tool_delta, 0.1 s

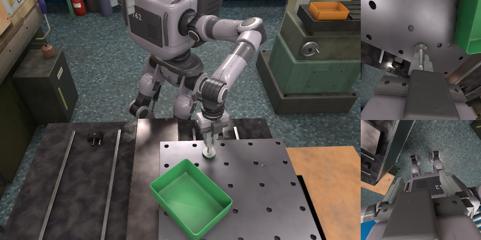R -224 449 1053, 0 100 0, -73 0 68, 94. L 104 701 580, 2 100 -7, -93 0 -36, 13. Camera 769, 0 72 70, 100 -1 0

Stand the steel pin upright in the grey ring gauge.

R500500500 L504500502500492500487
